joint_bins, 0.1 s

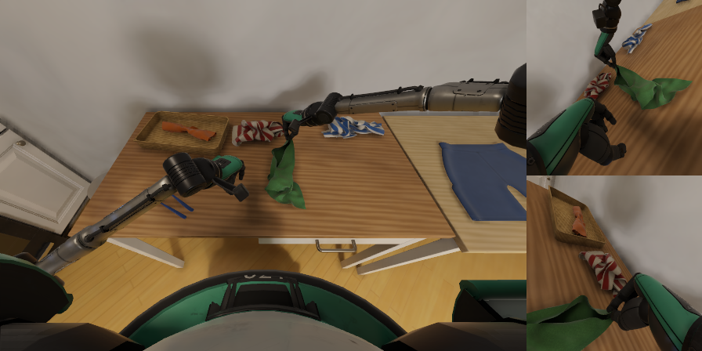R joints 98 32 -125 81 82 -18 25, 602 -93 917, 8 6 -99, 81 57 10, 0, tips 8 41 123, 18 44 123, 7 45 63, -10 42 56, -22 42 51. L joints 17 43 -42 134 20 -74 36, 380 80 931, 6 -3 -100, -91 40 -6, 23, tips 15 -20 125, 15 -74 125, 6 -43 75, -10 -40 66, -21 -39 60. Torso joints 330. Base. Head 0 52. Camera 95 0 1376, 58 0 -82, 0 -100 0

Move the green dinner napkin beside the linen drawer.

128 128 128 128 128 128 128 0 128 128 128 128 128 128 128 128 128 128 128 128 128 128 128 125 116 119 122 103 132 137 72 128 128 128 128 128 128 128 128 128 128 128 128 128 128 128 128 128 128 128 128 128
